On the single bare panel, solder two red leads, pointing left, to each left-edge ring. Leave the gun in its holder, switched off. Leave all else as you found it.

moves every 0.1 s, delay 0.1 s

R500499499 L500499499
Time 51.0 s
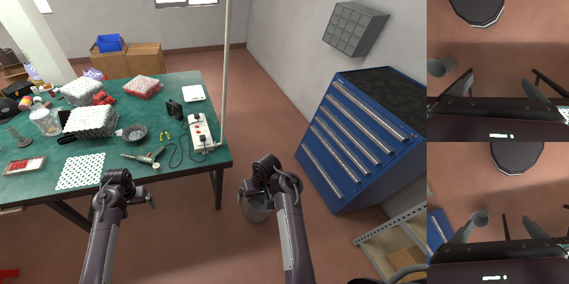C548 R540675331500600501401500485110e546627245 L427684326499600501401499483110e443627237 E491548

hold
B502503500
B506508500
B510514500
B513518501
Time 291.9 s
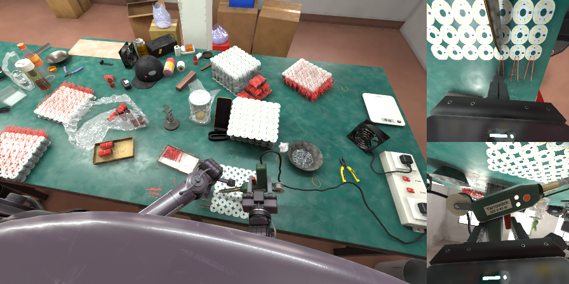C558 R545669317518525595404526511054e588617216 L491701315484599505472500404000e436624251 E512558

R525506498489509509500 L461500505499498497500
R523507497489509509500 L453501505499498496500e491498476
R522508496489509509500 L452500503499498497500
R522509495488509509500 L453501504500497497500
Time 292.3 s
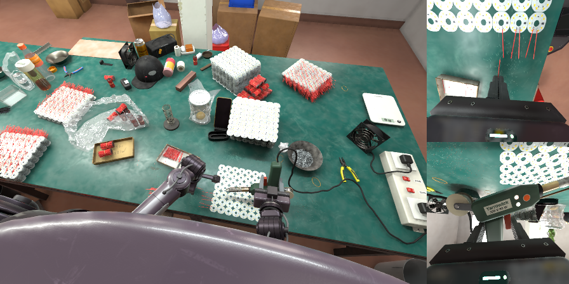C558 R557673316525545586403514521054e593614214 L475700317487599503475500403000e432623242 E512558

R522509495488509509500 L454501505500497497500
R521509494489509509500e514490499 L454500506499498497500
R520510493489508509500 L455499506499498497500
R519510492489508509500 L455499506499497497500
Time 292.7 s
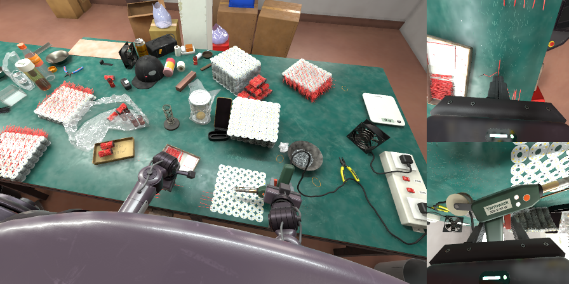C558 R567678314529563572406505533054e599610213 L455700320492600502478500402000e435623235 E512558

R518510491488509509500 L454499505499497497500
R516510490488509509500 L453498506500497497500
R515511489489509509500 L455499507500498497500
R515512488489509509500 L466505506
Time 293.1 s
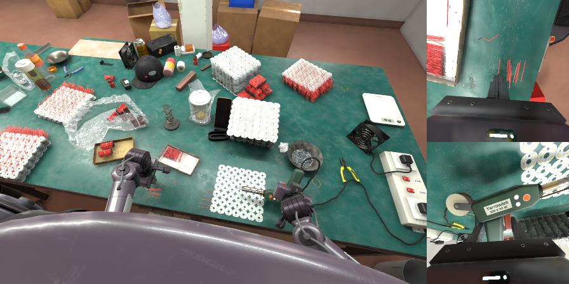C558 R575683311527579555411499545054e602607209 L434700323497600501483500402000e442624236 E512558

R515513488488509509500 L479510504
R513513487488509509500 L490509501
R511513487489509509500 L498505499500500500514
R512513486488509509500 L500502499500499500507
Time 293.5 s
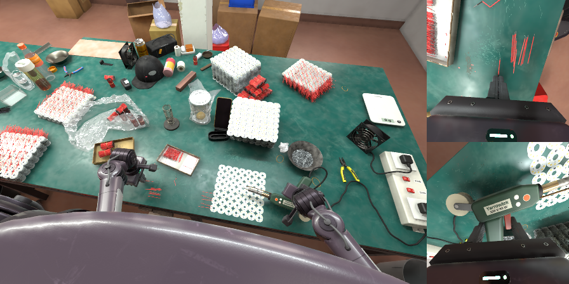C558 R582690306522591536419496558054e593612202 L424703325499600500483500401000e442624240 E512558

R512513485488509509500
R511513485488509509500
R509512484488509509500
R508510484488509509500
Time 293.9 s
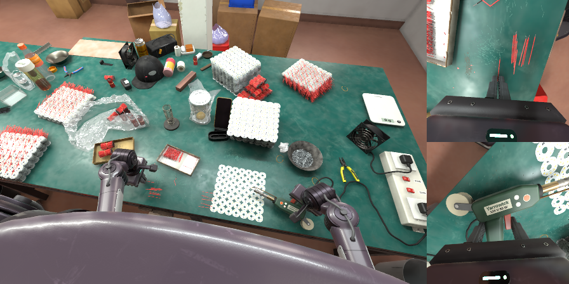C558 R587696300512598516428497569054e576619204 L424704325499600500484500401005e442624241 E512558

R506510485489509509500
R502510491494505506500
R500510496
R501507498
